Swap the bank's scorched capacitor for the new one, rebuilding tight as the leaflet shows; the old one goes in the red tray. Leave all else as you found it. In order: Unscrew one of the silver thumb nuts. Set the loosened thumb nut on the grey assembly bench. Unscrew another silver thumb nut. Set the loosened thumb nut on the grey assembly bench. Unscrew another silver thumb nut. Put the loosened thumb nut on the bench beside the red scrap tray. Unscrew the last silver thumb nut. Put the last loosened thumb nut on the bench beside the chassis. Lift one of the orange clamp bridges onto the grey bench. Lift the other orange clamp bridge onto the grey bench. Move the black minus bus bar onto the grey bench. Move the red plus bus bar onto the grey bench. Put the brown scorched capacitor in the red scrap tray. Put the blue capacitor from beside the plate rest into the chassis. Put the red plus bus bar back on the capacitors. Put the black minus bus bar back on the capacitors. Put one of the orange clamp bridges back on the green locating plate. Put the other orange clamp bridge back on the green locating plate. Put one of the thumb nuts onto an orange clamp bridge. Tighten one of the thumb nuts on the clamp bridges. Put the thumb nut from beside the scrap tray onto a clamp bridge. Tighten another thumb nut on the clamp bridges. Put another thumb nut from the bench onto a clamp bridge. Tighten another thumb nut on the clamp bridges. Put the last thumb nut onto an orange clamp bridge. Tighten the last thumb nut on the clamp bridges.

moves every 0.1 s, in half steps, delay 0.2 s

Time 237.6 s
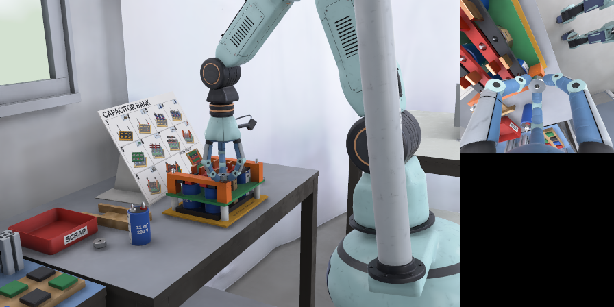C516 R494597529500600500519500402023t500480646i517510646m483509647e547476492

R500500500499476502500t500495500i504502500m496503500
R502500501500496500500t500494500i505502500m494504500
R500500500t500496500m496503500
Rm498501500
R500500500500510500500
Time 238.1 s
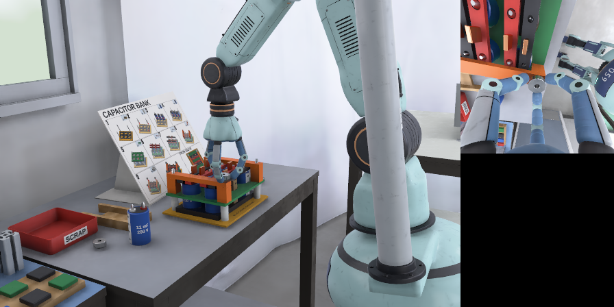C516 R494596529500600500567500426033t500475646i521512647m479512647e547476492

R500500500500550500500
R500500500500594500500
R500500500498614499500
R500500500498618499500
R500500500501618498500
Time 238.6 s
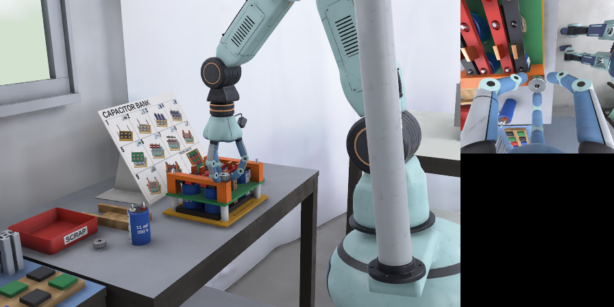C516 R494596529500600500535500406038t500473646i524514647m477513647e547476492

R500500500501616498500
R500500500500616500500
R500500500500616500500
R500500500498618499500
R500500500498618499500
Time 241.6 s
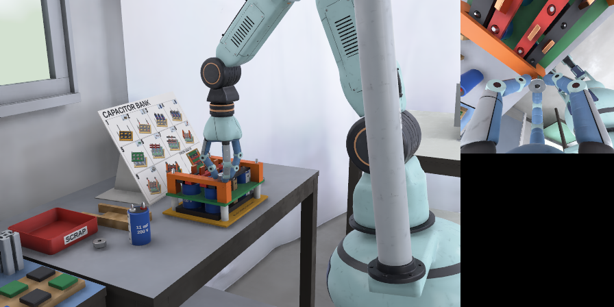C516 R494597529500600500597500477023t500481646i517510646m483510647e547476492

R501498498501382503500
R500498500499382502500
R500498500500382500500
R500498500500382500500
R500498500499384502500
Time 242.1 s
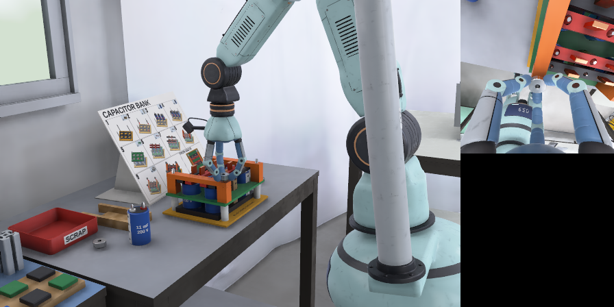C516 R494596529500600500565500576022t500481646i517510646m483510646e547476492

R500498500499384502500
R500498500502382501500
R500498500502382501500
R500498500500380500500
R500498500500382500500
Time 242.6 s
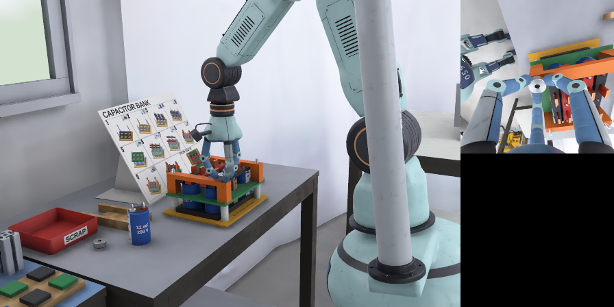C516 R494596529500600500460500592022t500481646i516510646m483509646e547476492

R500498500500384500500i475483483m528486482
R501498498500382500500
R501498498500380500500
R501498498500382500500
R501498498500382500500
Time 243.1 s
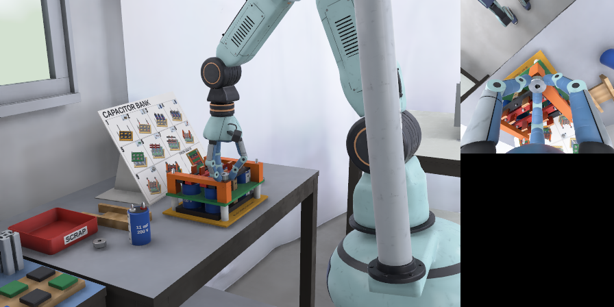C516 R494596529500600500400500503022t500481646i517510646m483510646e547476492

R501498498500382500500
R501498498500382500500
R501498498500384500500
R501498498500382500500
R501498498500382500500t500515492i480488488m521489487
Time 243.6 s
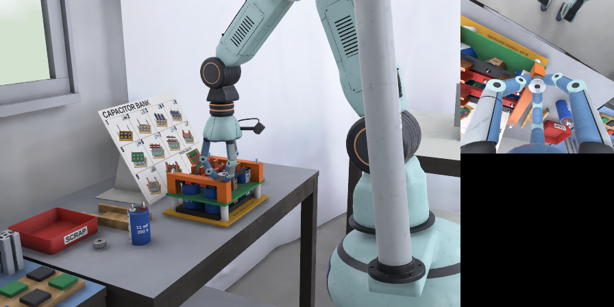C516 R494596529500600500455500411022t500481646i517510646m484510646e547476492

R501498498501384503500t500505498i493496497m508496497
R500498500501390503500t500499500i501501500m499501500
R502498501500432500500t500497500i502502500m497502500
R500500500500478500500t500496500i504502500m496503500
R500500500500496500500t500494500i505503500m494504500
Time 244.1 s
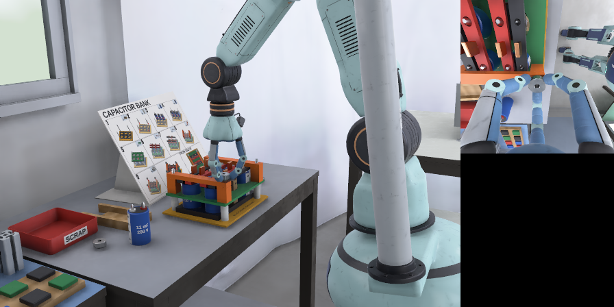C516 R494596529500600500559500419025t500479647i518510647m483510647e547476492

Rt500496500i504502500m496503500
Rt500498500m498501500
R500500500500508500500
R500500500500550500500
R500500500500594500500
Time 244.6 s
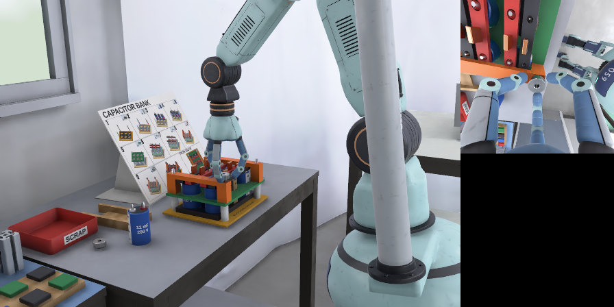C516 R494596529500600500567500426037t500473647i523513647m477514647e547476492

R500500500500614500500
R500500500498616499500
R500500500498618499500
R500502500499618497500
R500500500501618498500
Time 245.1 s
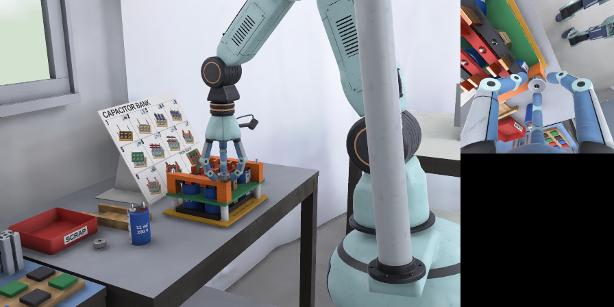C516 R494596529500600500491500400038t500473647i523513647m477514647e547476492

R500500500500618500500
R500500500500616500500
R500500500498618499500
R500500500498618499500
R500500500500618500500
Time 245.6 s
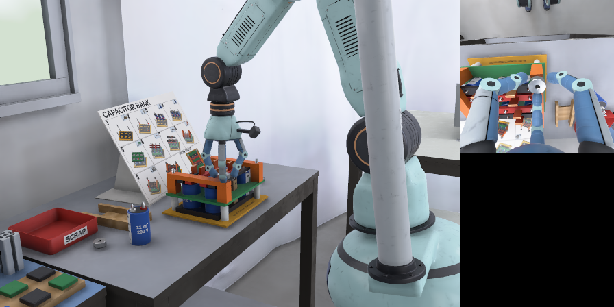C516 R494596529500600500406500465038t500473647i523513647m477514647e547476492

R500500500500618500500
R500500500500618500500
R500502500498618499500
R500502500498618499500
R500500500500618500500
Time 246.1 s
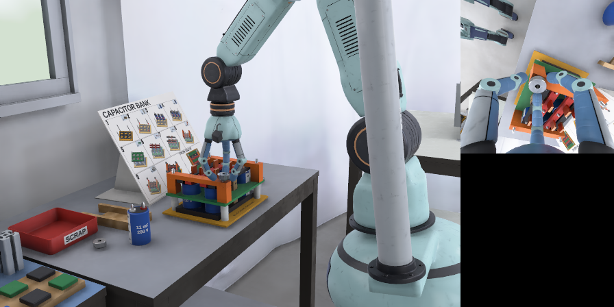C516 R494596529500600500428500569038t500473647i523513647m477514647e547476492

R500500500500616500500
R500500500500618500500
R500500500498618499500
R500500500498618499500
R500500500501618498500
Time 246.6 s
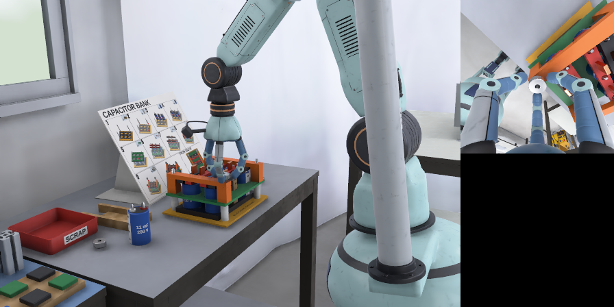C516 R494596529500600500531500595038t500473647i523513647m477514647e547476492

R500500500501618498500
R500500500500618500500t500505500i496498500m505497500
R500500500500618500500
R500500500500608500500t500505500i496498500m505497500
R500500500500568500500t500505500i496497500m505497500
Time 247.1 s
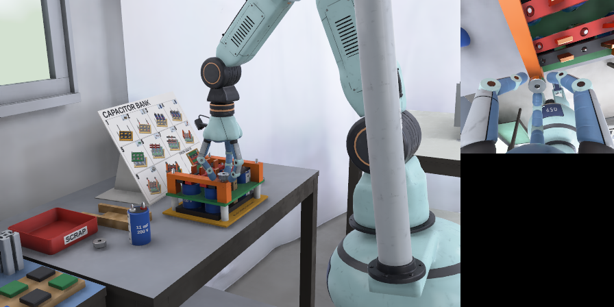C516 R494596529500600500599500512036t500474647i523513647m478513647e547476492

R500500500500524500500t500505500i496497500m505497500
Rt500500499i496497500m500499500
Rt500505497i494497497m507495496
R500500500500492500500t500514494i484491491m517489490
R500500500500450500500t500517493i481490489m520488488
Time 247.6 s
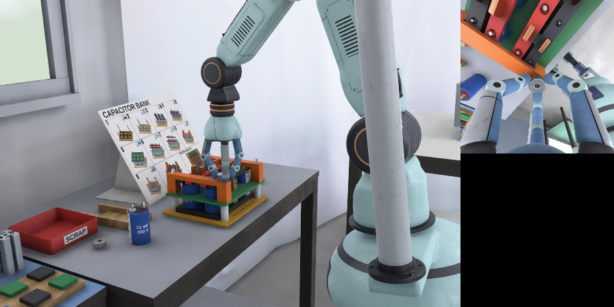C516 R494596529500600500592500460026t500479647i519510647m482511648e547476492

R500500500500406500500
R500500500500386500500t500516492i481489488m521488487
R500500500500382500500t500518491i479487486m523487485
R500498500502382501500t500520490i477485485m526485484
R501498498502382501500t500521489i476485484m527485482
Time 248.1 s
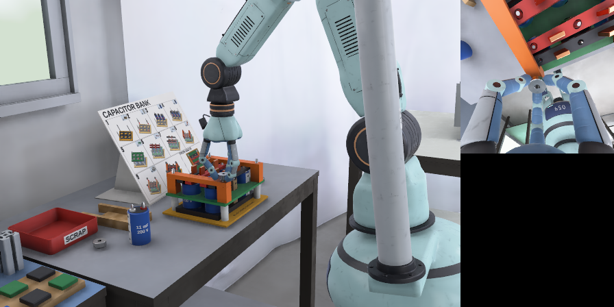C516 R494596529500600500598500519023t500480646i517510646m483510647e547476492

R501498498500382500500
R500498500500384500500
R500498500500382500500
R500498500500382500500
R500498500499384502500
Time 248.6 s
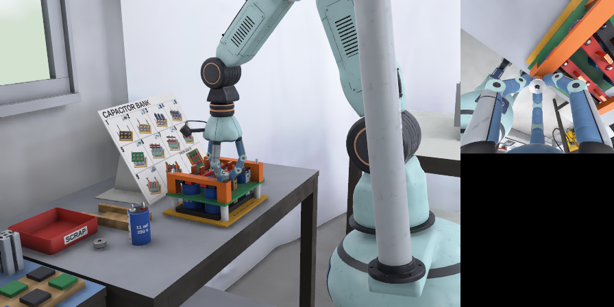C516 R494596529500600500525500597022t500481646i517510646m484510646e547476492

R501498498499382502500
R501498498500380500500
R500498500500382500500
R500498500500382500500
R501498498502382501500
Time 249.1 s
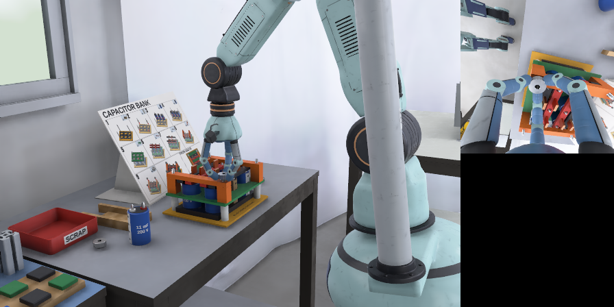C516 R494596529500600500424500565022t500481646i517510646m484510646e547476492

R501498498502382501500
R501498498500382500500
R501498498500382500500
R501498498500382500500
R501498498500384500500
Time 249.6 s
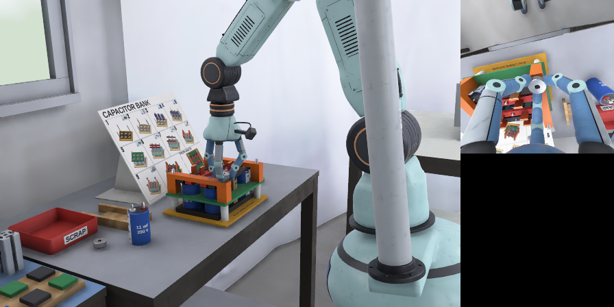C516 R494596529500600500409500459022t500481646i516510646m483510646e547476492

R500498500500382500500i476484483
R501498498500382500500
R501498498500380500500t500516493i481487489m521488488
R500498500499384502500t500506498i493496497m507496497
R500498500499392502500t500499500i501501500m499500500
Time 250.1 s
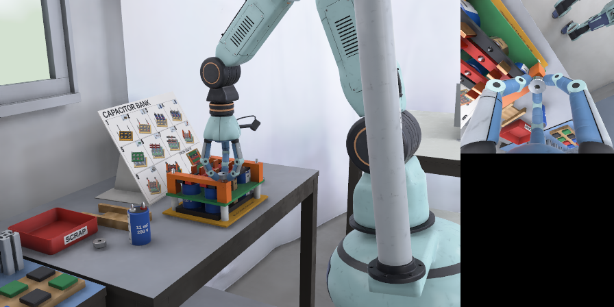C516 R494596529500600500498500400022t500481646i517510646m484510646e547476492

R500500500502430501500t500497500i502502500m497501500
R500500500t500495500i504502500m496502500
R500500500500496500500t500494500i505502500m495504500
Rt500496500m496503500
hold
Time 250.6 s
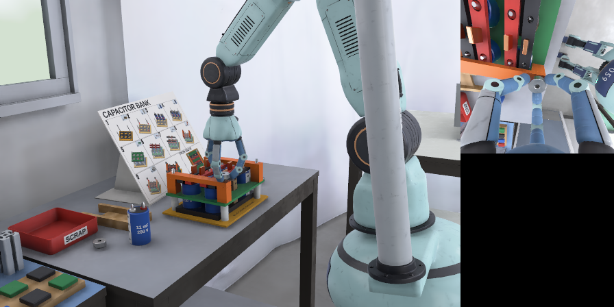C516 R494596529500600500567500425029t500477647i519512647m480511647e547476492

R500500500500508500500
R501500498500546500500
R500500500500586500500
R500500500500604500500
R500500500498608499500
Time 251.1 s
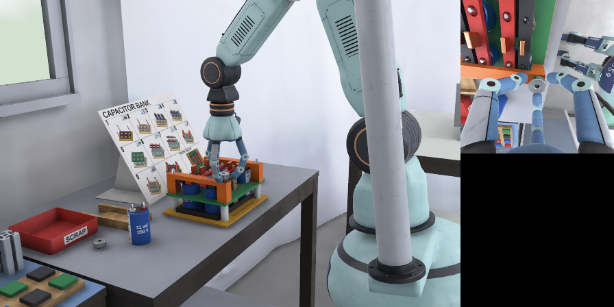C516 R494596529500600500555500416038t500473647i523514647m477514647e547476492

R500500500498606499500
R500500500500606500500
R500500500500608500500
R500498500498606499500
R500500500498608499500
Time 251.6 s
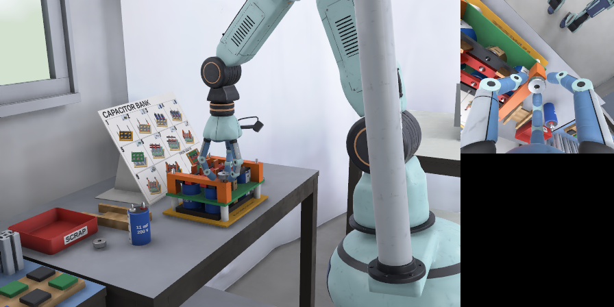C516 R494596529500600500458500409038t500473647i523514647m477514647e547476492

R500500500500608500500
R500500500500608500500
R500500500498606499500
R500500500498606499500
R500500500498608499500t500505500i496497500m505497500
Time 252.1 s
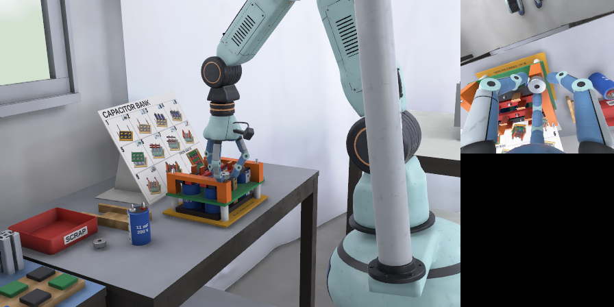C516 R494596529499600500401499489038t500473647i523514647m477514647e547476492

R500500500500608500500
R500500500500600500500t500505500i496497500m505497500
R500498500500560500500t500505500i495498500m505497500
Rt500505500i495498500m501499500
R500500500500502500500t500501500i499500500m502499499
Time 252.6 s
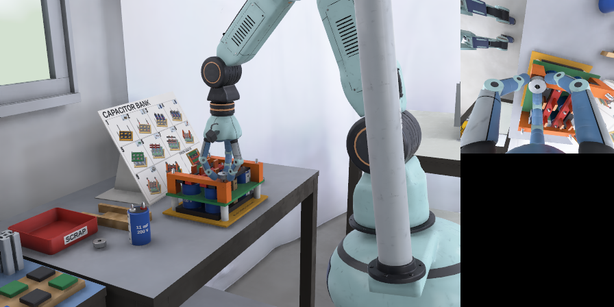C516 R494596529499600500437500578029t500478647i520511647m481511647e547476492

Rt500508496i489494495m512493494
R500500500500492500500t500514493i482490490m520488489
R500500500500456500500t500515492i481489488m520487488
R500500500500416500500t500514493i481489489m519488489
R500500500500398500500t500515493i481488489m521488488
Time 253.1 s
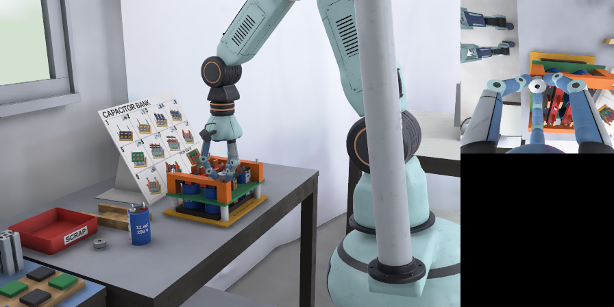C516 R494596529500600500442500582024t500481646i517510647m483511647e547476492

R500498500500392500500t500517492i479487487m524487486
R500498500500394500500t500519490i477486485m526486484
R500500500502396501500t500520489i476485483m527485482
R500498500502394501500i476485484
R500498500500394500500m527486483
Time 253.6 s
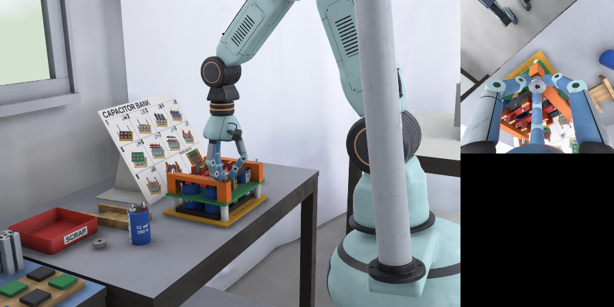C516 R494596529500600499400500504023t500481646i517510646m483510647e547476492

R500498500500392500500
R500498500500394500500
R500498500500394500500
R501496498500394500500
R501494498501394503500
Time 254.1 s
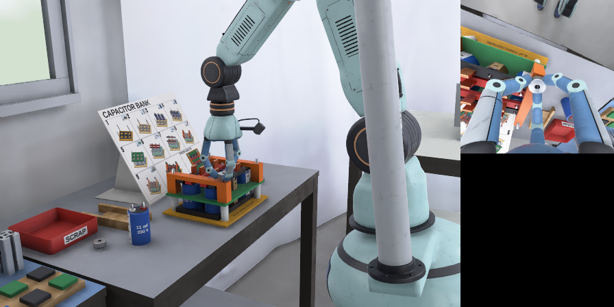C516 R494596529500600500444500417022t500481646i517510646m483510646e547476492

R501494498501392503500
R500496500500394500500
R500496500500402500500
R500498500500438500500
hold
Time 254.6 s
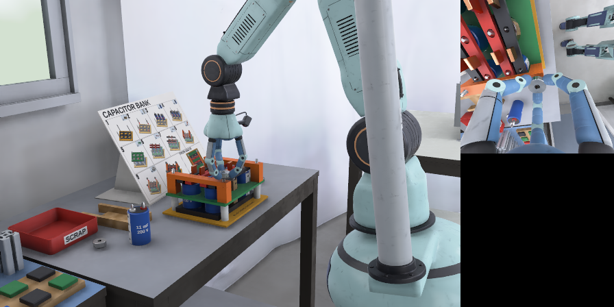C516 R494595529500600500540500409022t500481646i517509646m483510646e548475492

Rt500517491i478488486m523486485
Rt500514494i482490490m518488489
R500496500
R499482497500502500500m519489489
R495470496500506500500
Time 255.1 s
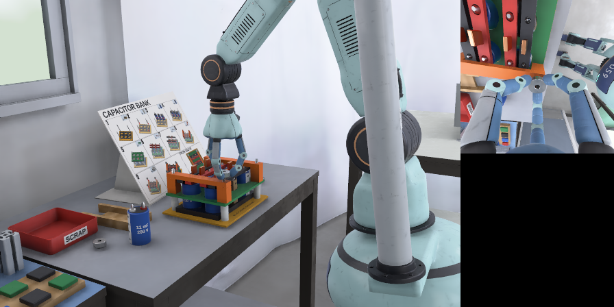C516 R494595529500600499564500423023t500481646i517509646m483510646e548475492

R482474491500520500500
R470490483500538500500
R457508476500566500500t500516492i481489489m520488488
R452526474500588500500t500518491i479488487m522487486
R452536474500600500500t500520490i476487485m525486484
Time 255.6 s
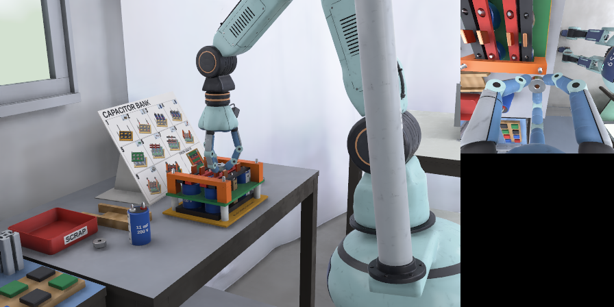C516 R490590527500600500550500414023t500480646i517509646m483510646e549475490

R454540475498606499500t500521489i475486484m526485483
R457544476498608499500
R461548480500608500500t500520489
R468554482500606500500
R474558484500606500500
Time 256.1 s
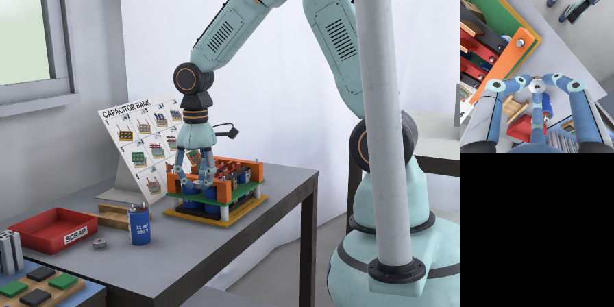C516 R478600520501600500460500408022t500481646i517509646m483510646e537480493

R479562488499604502500
R484564490501596503500
R491562495500570500500
R497554497500538500500
R498538499499516502500
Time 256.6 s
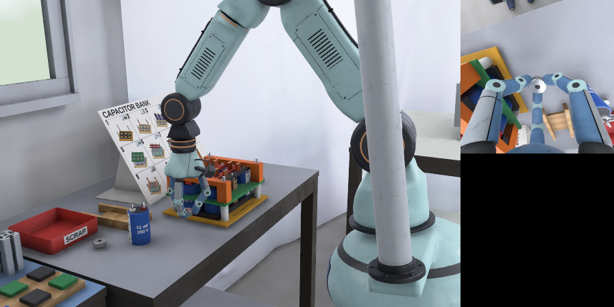C516 R471616516500600500402501482022t500481646i517509646m483510646e524488496

R500526500t500515493i481489489m520488488
Rt500505498i493496497m507496497
R500504500t500499500i501500500m499500500
Rt500497500i502502500m497502500
Rt500495500i504502500m496502500
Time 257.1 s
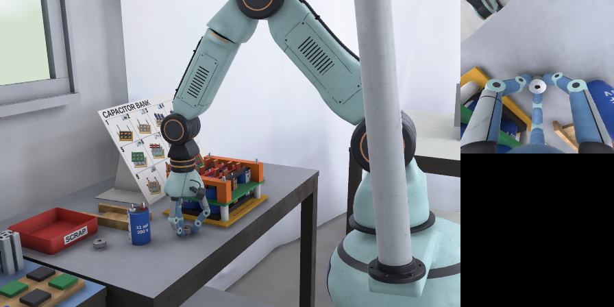C516 R470626515500600500400500500023t500481646i517510646m483510646e518493498

R500500500t500492500i507504500m493504500
Rm492504500
Ri504503500
R500500500i501501500m498501500
hold
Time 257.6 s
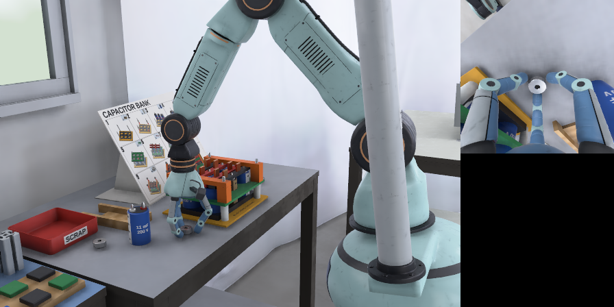C516 R470626515500600500400500500039t500472646i524513646m476514647e518493498

Rm501499500
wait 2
R500480500
R500456500500494500500t500493500i506504500m494504500
R500430500500470500500t500491500i508505500m492505500
R500408506500442500500
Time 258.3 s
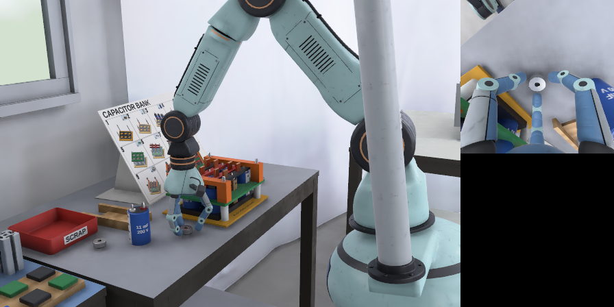C516 R470623515500600500400500499042t500471646i525514646m475514646e519492498

R506394525502414501500
R513396547502400501500
R518418568501402498500
R521448578501418498500
R517474566501450498500
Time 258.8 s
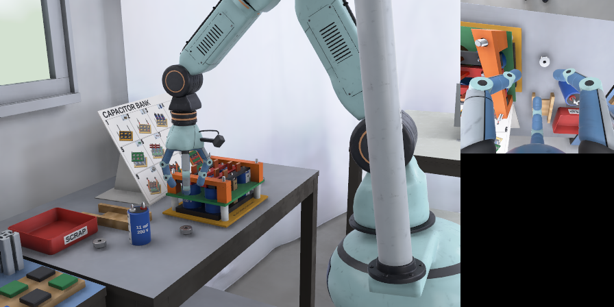C516 R472597523499600500424499435060t500462646i533519646m467519646e534482494

R512488549501476498500
R506496525501490498500
R502500507
R500500500502500501500
hold
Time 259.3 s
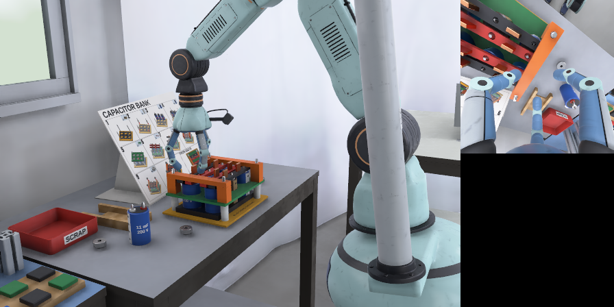C516 R475591536500600500451500413060t500462646i533519646m467519646e536481497

hold
R499520502
R501540503
R501546503
R500540500
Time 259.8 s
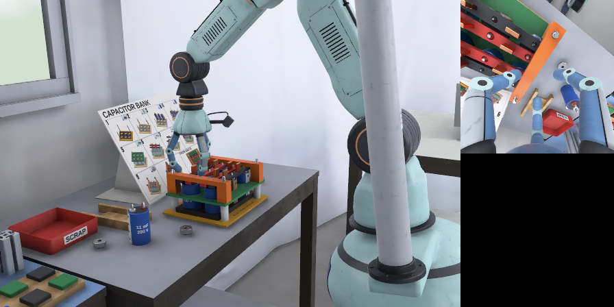C516 R475594536500600500450500413060t500462646i533519646m467519646e536481498

R500524500
hold
hold
Rt500504500i496498500m504498500
hold
Rt500504500i496498500m504498500
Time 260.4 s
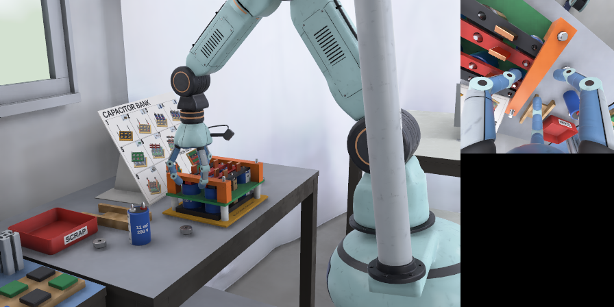C516 R475601536500600500450500413060t500462646i533519646m467519646e532484500

Rt500504500i496498500m504498500
Rt500504500i496498500m504498500
Rt500504500i496498500m504498500
Rt500499500i496497500m504498500
Ri496497500m504497500
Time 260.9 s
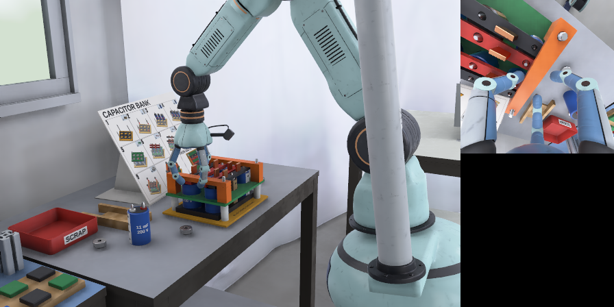C516 R475601536500600500450500413048t500468646i527516646m472516646e532484500

Rt500498500i496497500m504497500
Ri496498500m504497500
Ri496498500m504498500
Ri496498500m504498500
Ri496498500m504498500
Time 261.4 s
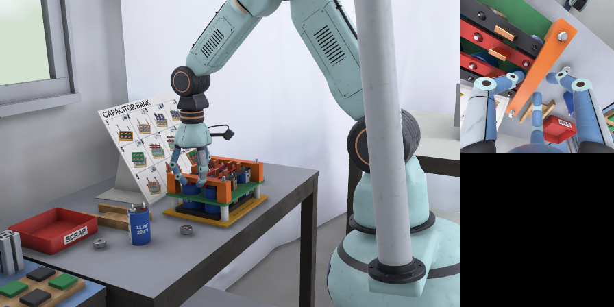C516 R475601536500600500450500413039t500467646i522513646m478513646e532484500

Ri496498500m504498500
Ri496498500m504498500
Ri496498500m504498500
Ri496497500m504497500
Ri496497500m504497500
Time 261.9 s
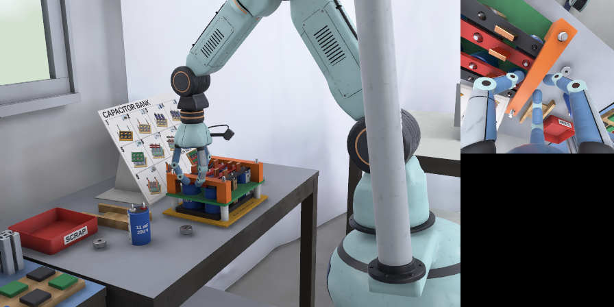C516 R475601536500600500450500413031t500467646i516510646m483510647e532484500

Ri496497500m504497500
Ri496498500m504498500
Ri495497500m505498500
Ri495497500m505497500
Ri495497500m505497500
